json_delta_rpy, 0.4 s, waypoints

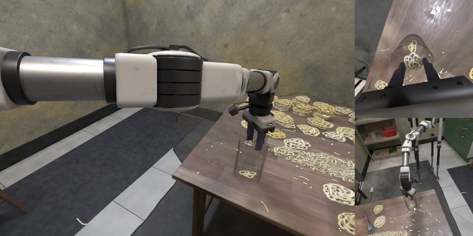R 843 -359 165, 4 -4 -100, 72 69 0, 44. Camera 250 -411 564, 74 46 -48, 52 -85 -2

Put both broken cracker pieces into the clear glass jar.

{"arm": {"position": {"x": -0.7, "y": -0.6, "z": -52.7}, "rotation": {"roll": -0.1, "pitch": -0.1, "yaw": 0.0}, "grip": 0.39}}
